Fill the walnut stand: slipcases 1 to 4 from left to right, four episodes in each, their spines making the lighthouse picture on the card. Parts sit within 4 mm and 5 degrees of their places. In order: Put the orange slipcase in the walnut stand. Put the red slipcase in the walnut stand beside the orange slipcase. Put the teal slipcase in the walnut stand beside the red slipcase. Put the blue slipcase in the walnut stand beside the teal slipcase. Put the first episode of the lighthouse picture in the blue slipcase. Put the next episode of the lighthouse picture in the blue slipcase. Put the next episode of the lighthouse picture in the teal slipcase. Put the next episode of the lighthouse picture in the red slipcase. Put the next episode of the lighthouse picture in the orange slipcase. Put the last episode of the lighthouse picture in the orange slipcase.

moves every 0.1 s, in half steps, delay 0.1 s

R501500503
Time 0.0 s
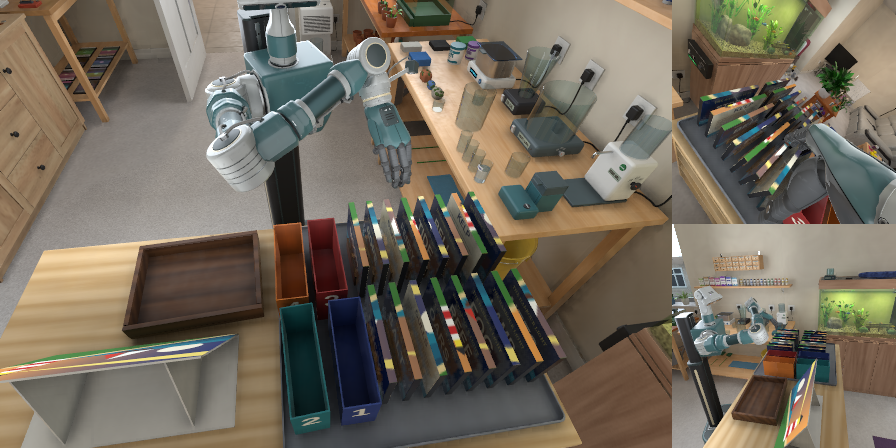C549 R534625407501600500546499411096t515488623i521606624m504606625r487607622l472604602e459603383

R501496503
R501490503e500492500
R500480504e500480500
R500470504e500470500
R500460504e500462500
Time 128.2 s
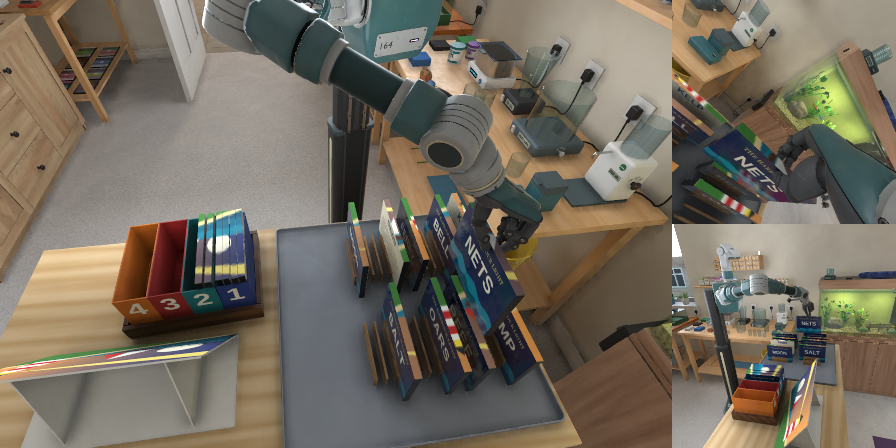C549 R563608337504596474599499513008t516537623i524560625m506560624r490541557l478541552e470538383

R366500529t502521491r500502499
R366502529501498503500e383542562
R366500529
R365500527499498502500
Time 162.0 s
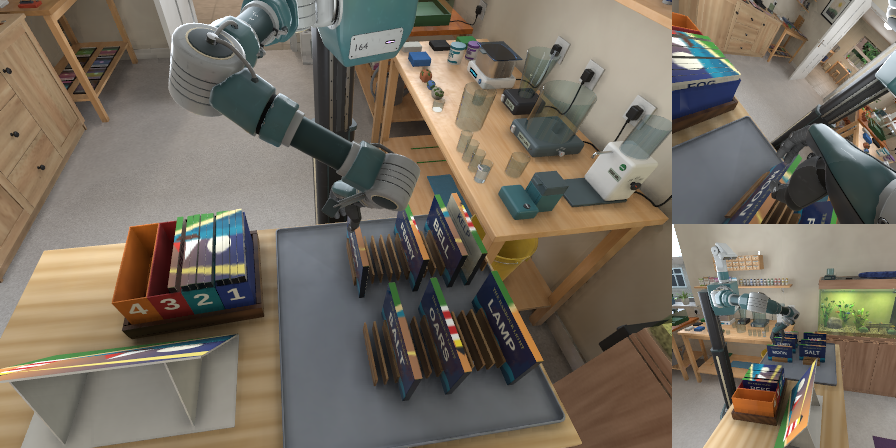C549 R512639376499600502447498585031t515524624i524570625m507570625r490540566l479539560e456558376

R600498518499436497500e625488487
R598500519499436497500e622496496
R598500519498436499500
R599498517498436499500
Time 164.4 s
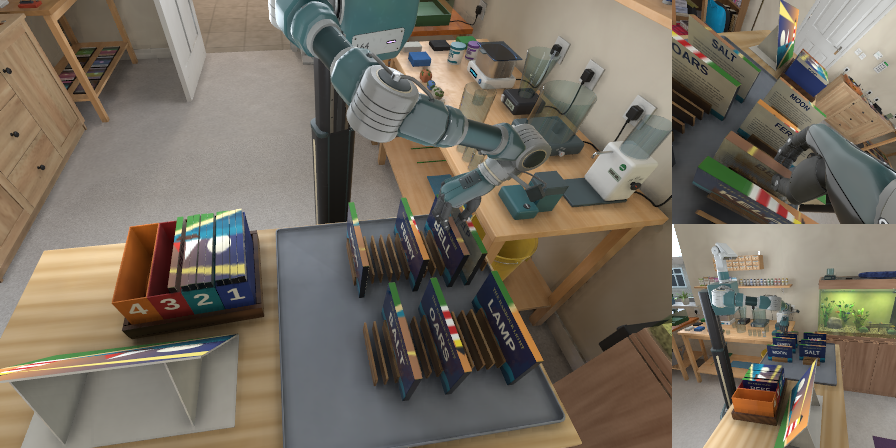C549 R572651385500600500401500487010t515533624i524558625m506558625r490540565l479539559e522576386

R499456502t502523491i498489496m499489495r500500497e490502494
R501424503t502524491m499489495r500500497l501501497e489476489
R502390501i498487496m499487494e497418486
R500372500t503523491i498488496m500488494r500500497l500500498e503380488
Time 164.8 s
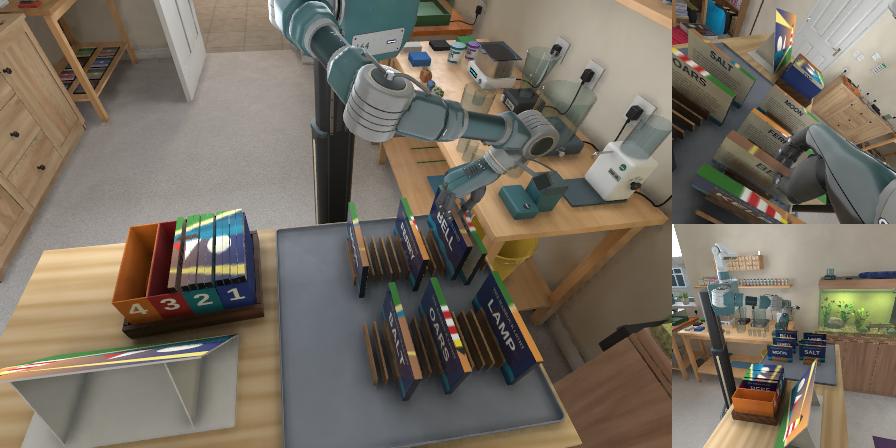C549 R572641385500600500401500487008t515535623i524558625m506558625r490540561l479540555e520575384

R491364494t502521492m500489495r500500497l500500498e495356496
R479370488t502519493i498490496m500490495l500500498e487350506
R451392466t501517494i498491497m499491496r500501498l500501498e460362504
R425418445t501516495i498492497e433404491
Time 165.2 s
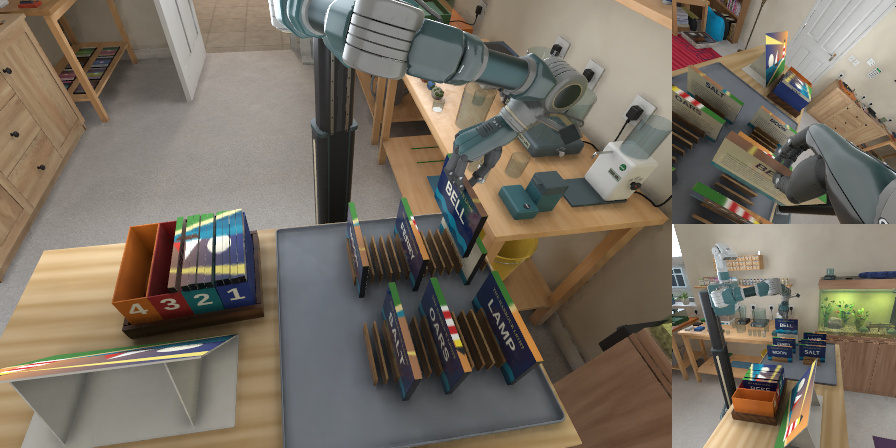C549 R569615383501600499401500486008t515534624i524558625m507558625r491540558l479540553e518548383

R401456429t501515495m499492496r499501499l500501499e408450477
R391484421t501514495r499501499l500501499e403476475
R388498419499500502500i499493497m500493497e407470485
R391498421r500501499l500501499e411472491
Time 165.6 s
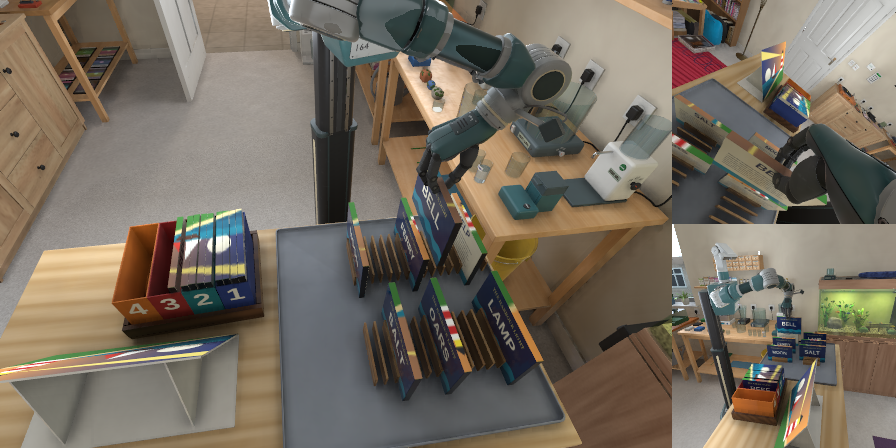C549 R549607369501600500401501487009t515534624i523558625m506558625r490541557l478541551e501534380

R392496424497498501500t501515495i499492497m500492497r500501499
R392498424497498501500t501517494m499491496r500502499
R391500423
R390500425497500501500
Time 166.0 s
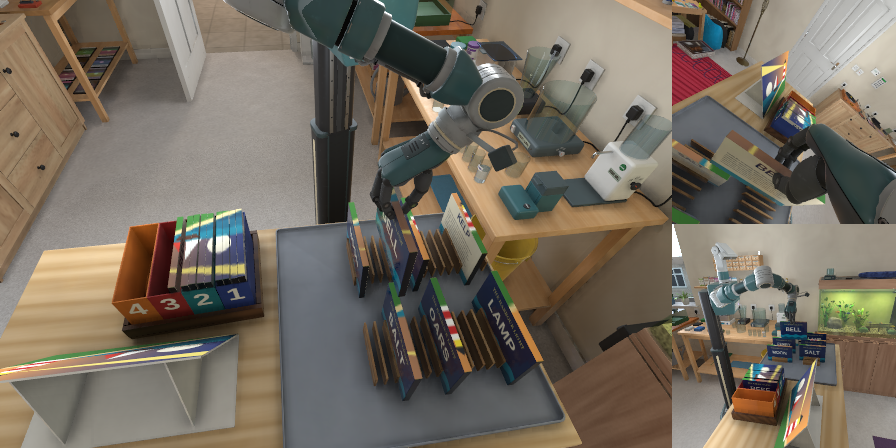C549 R527607353500600499401500485009t515534624i523558625m506558625r490543556l478542551e482530378

R386498434496498500500
R379496446
R371498467
R367498482
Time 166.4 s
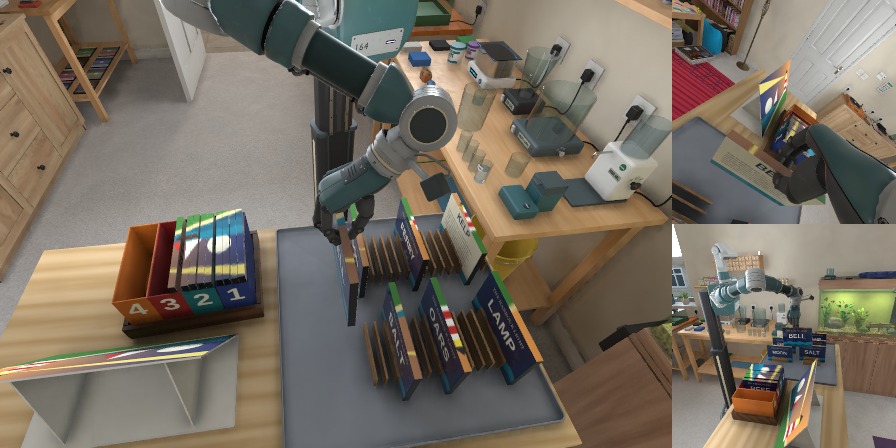C549 R503607339501600497401500484009t515534624i523558625m506558625r490543556l478542551e462532380

R366498501497498501500
R367498517
R371498533498498499500e372542564
R372498542e371556576
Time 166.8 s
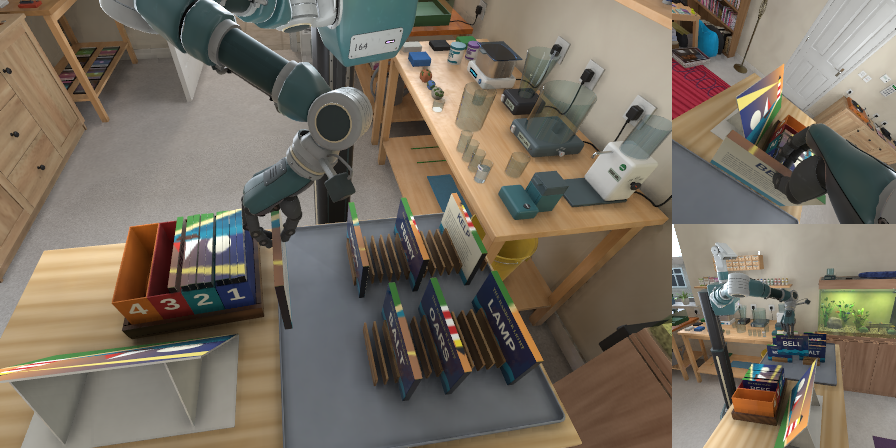C549 R476608340501600496401500483009t515534624i523558625m506558625r490543556l478542551e439534388

R372498547497498501500e378576586
R375498545497498501500e387588597
R375498545e401594605
R374498547497500501500
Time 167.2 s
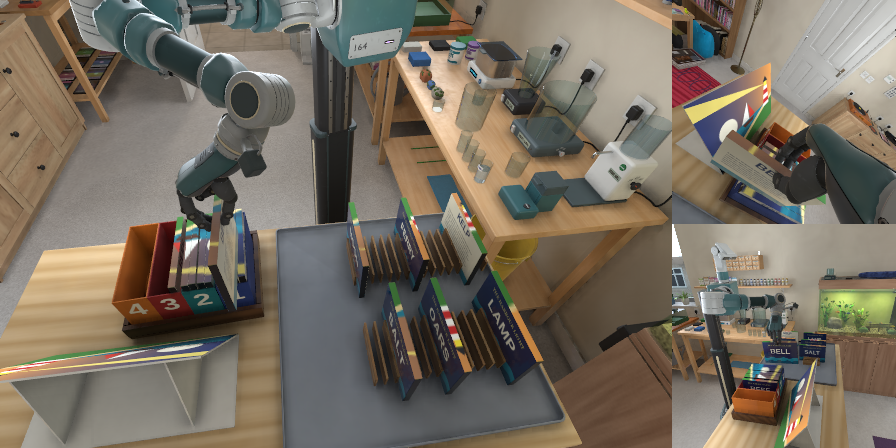C549 R450607348502600495402501482009t515534624i523558625m506558625r490543556l478542551e414548405

R374498547
R375500545e447578619
R376504544498498499500e460554618
R383512542e472538609
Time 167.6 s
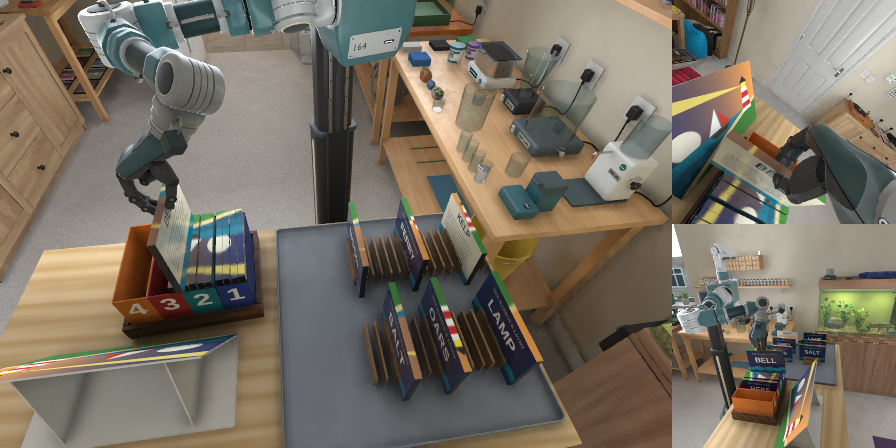C549 R424608357502600494402501482009t515534624i523558625m506558625r490543556l478542551e400566428

R419526531499500502500e486530574
R461540517
R492532503
R502514501
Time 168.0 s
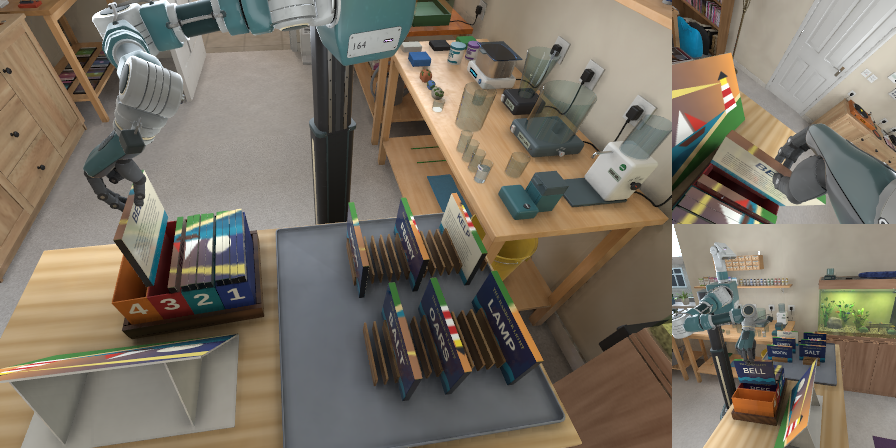C549 R410614362502600493402501481009t515534624i523558625m506558625r490543556l478542551e397572444

hold
hold
hold
R511506504499498502500
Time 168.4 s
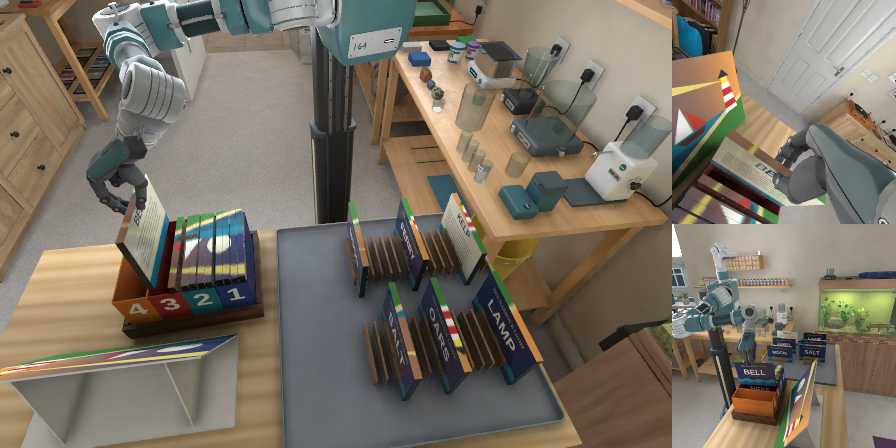C549 R410614362502600493402500481009t515534624i523558625m506558625r490543556l478542551e397572445

R521514506500498504500
R525514508e500482489
R521508506501498503500e498482493
R513508505
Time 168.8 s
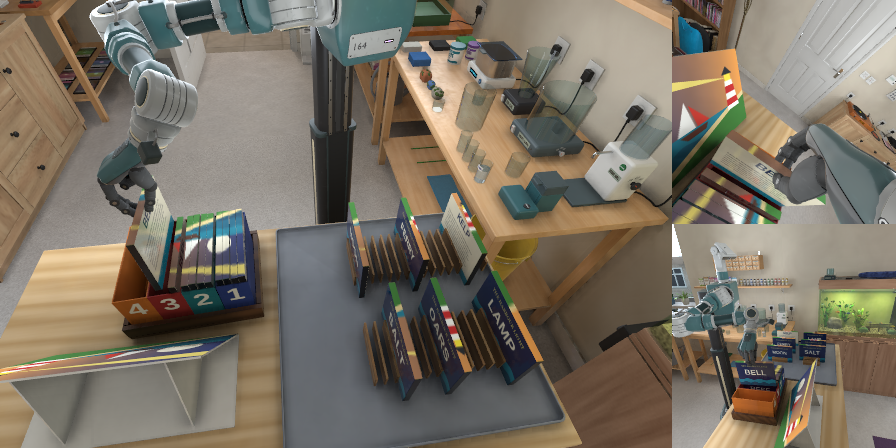C549 R413617363500600494402498480009t515534624i523558625m506558625r490543556l478542551e397571443

R506512507
R501518509
R501524509
R502540501504500500500
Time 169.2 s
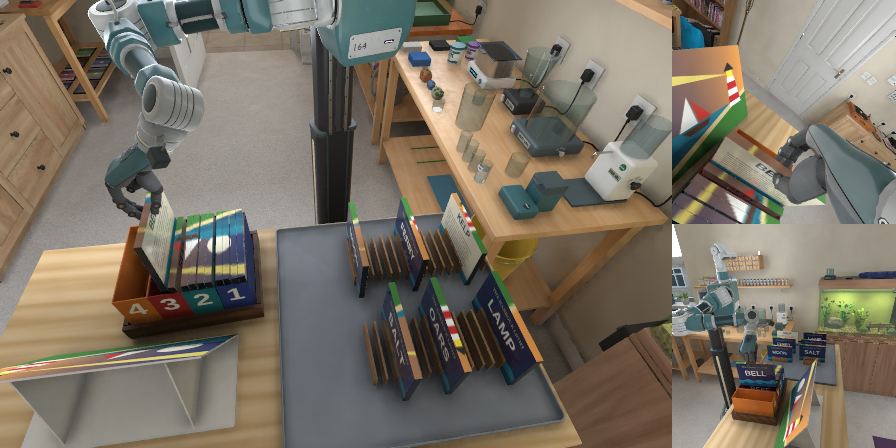C549 R414620364499600494402498479009t515534624i523558625m506558625r490543556l478542551e397569443

R504556491507500498500
R503568488508500497500
R500570489507500494500
R497572497506500491500
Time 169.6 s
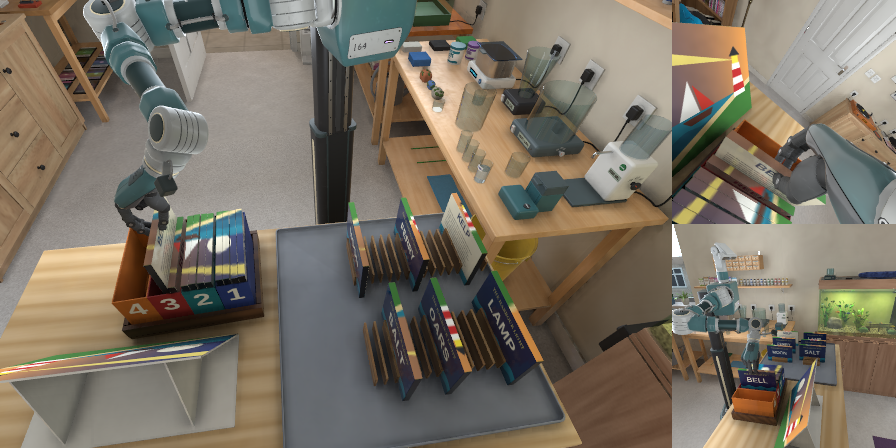C549 R414632362501600498402501479009t515534624i523558625m506558625r490543556l478542551e397567439

R497570501503500493500t500516494
R500550504500500494500
R501524503
R501508503499500497500
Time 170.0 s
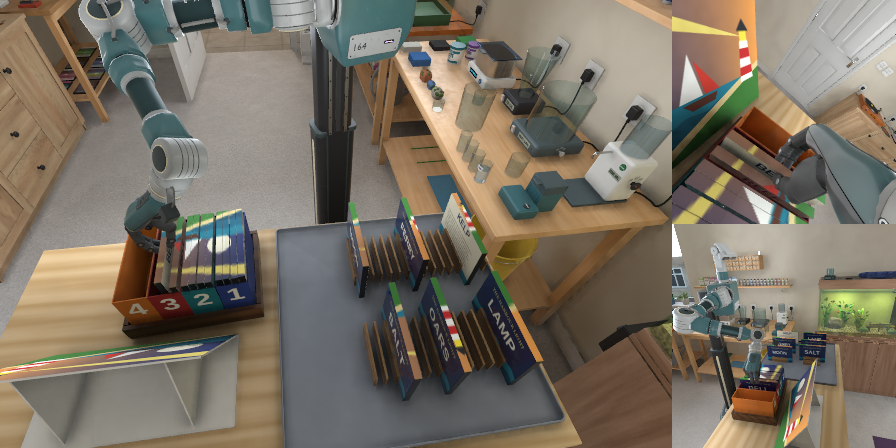C549 R414644361506600500402506480009t515534624i523558625m506558625r490543556l478542551e398566435

R501504503500500496500
R501502503
hold
hold
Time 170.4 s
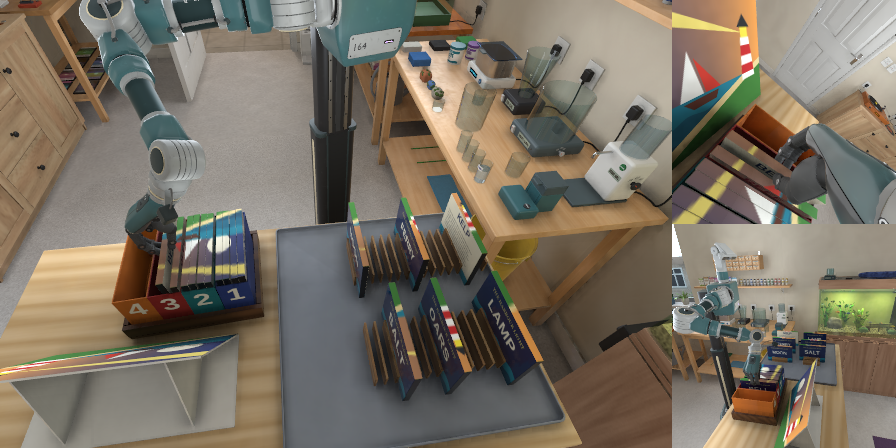C549 R414645361508600500402508480009t515534623i523558625m506558625r490543556l478542551e398566435

hold
R503500503t500513496i499494498m500493497
Rt500504499i500498499m500497499
R501498503t500499500i500501500m500501500
R504492501t500499500i500501500
R516480498500502500500t500499500i500502500m500502500
R533468492500508500500t500498500i500502500m500502500
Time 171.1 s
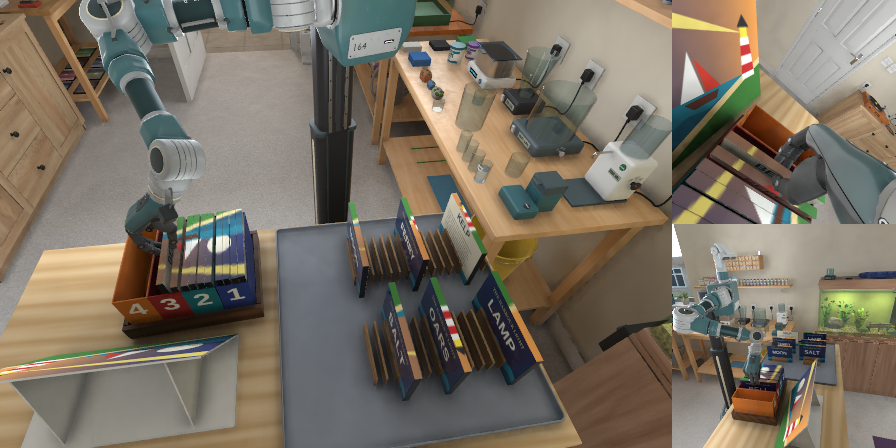C549 R414645361508600500402508480013t515532624i524559625m506559626r490543556l478542551e398566436

R566472481499526502500t500494500i500507500m500507500r500499501l500499501
R590484473501544503500t500492500i500509500m500510500r500499502
R596494469501558503500i500508500r500498506l501498505
R588496472501564503500r500499504l501499504
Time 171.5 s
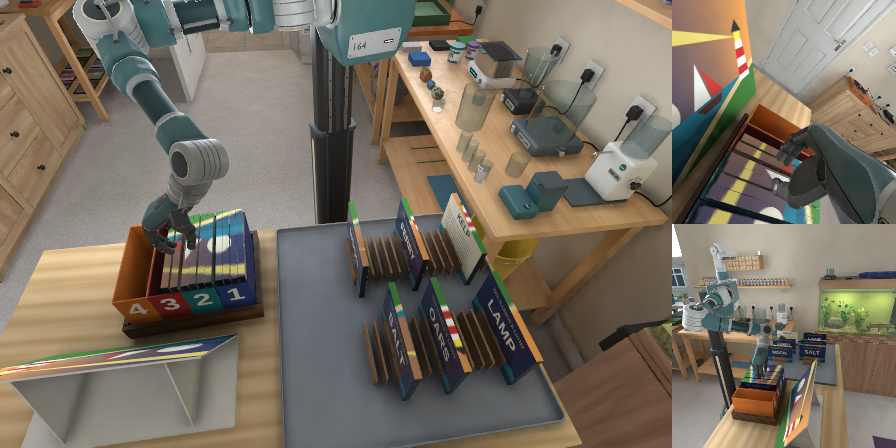C549 R428640357507600499400507500027t514526624i524567625m506568625r490542557l478541552e402563424

R580496478501566503500r500499507l501499506
R576498481501566503500
R576498481499568502500r500499503l500499504e571488423
R577498479499568502500r500500502
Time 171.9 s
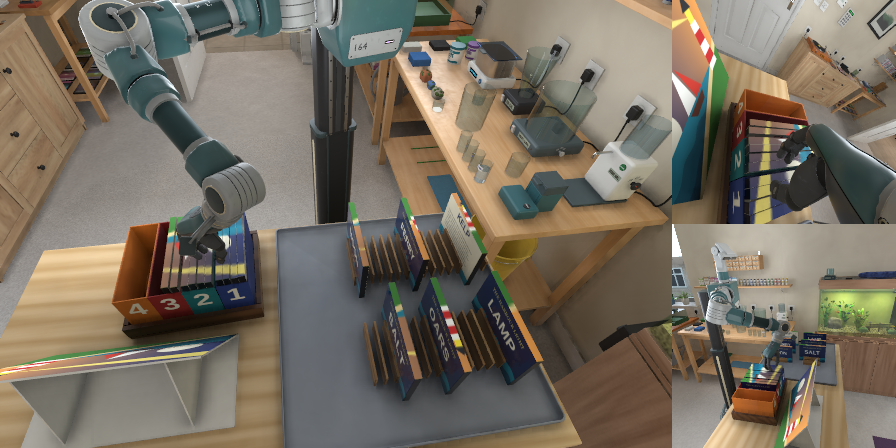C549 R443640352505600497411506545031t514524624i524570625m506570625r490541565l479539558e415559403

R578498477499566502500
R580500478500566500500r500500501
R577500479500566500500
R577498479500566500500
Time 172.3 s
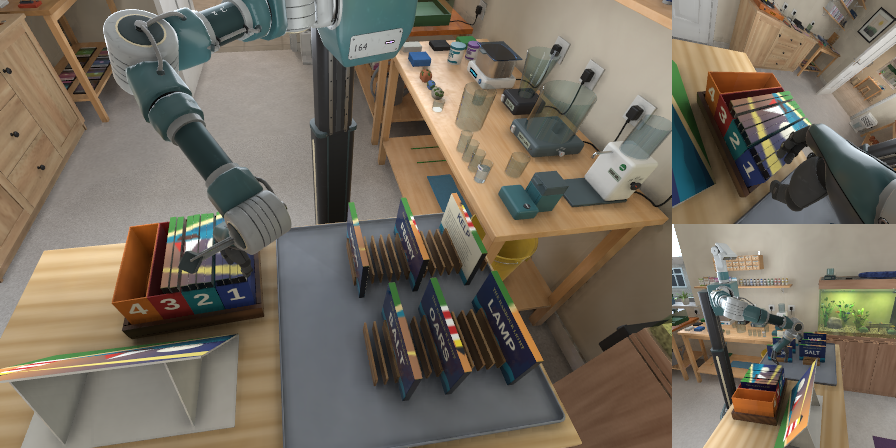C549 R459640346502600495441505580031t514524624i524570625m506570625r490540566l478539560e429559390

R577498479500566500500
R577498479500566500500
R577500479500566500500
R577500479500564500500e549510478
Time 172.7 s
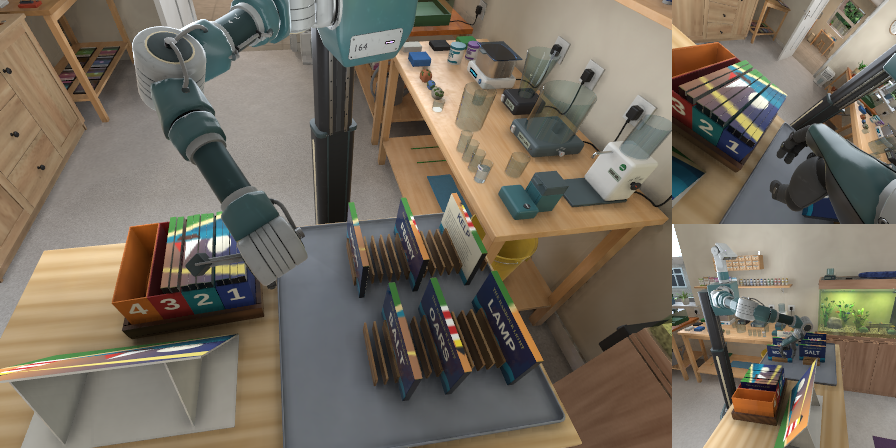C549 R474640341500600496483504598031t514524624i524570625m506570625r490540566l478539560e441562383

R576500481500564500500
R577498479500566500500
R577500479500566500500
R575500478498566499500
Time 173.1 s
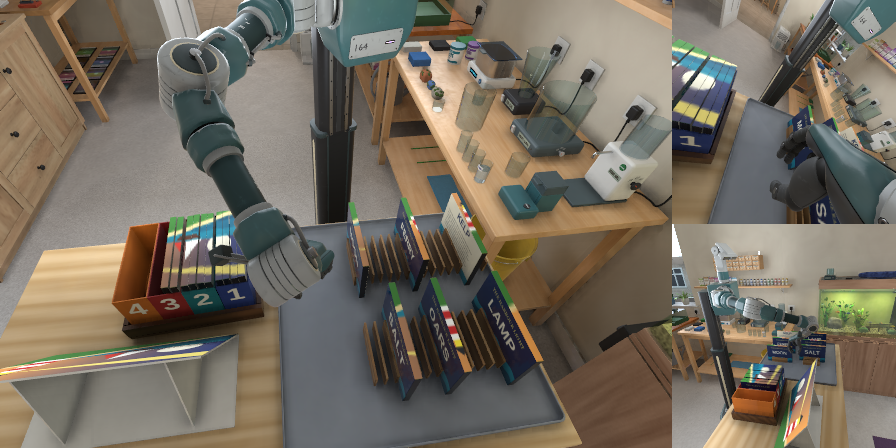C549 R490640336498600498528502596031t514524624i524570625m506570625r490540566l478539560e449564379

R577498479499566497500
R576500481499566497500
R576500481499566497500
R577502479498566499500
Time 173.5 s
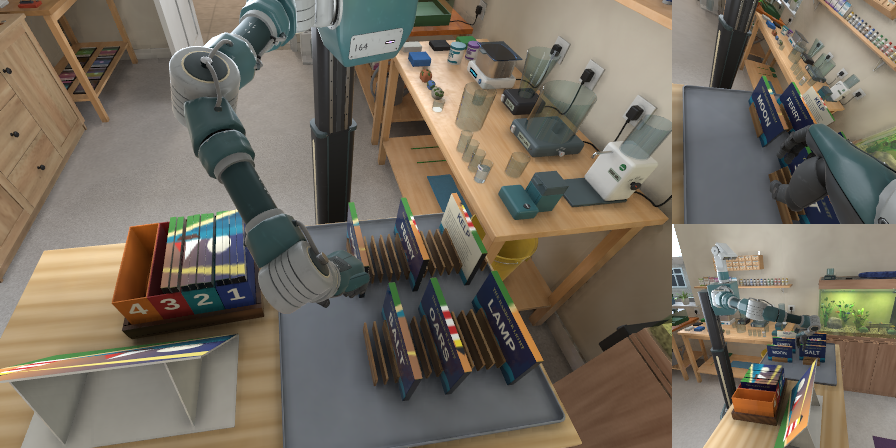C549 R505640331498600500568501574031t514524624i524570625m506570625r490540566l478539560e453566378

R577502479498566499500
R579504479498566499500
R585508475498564499500
R592514474496556499500
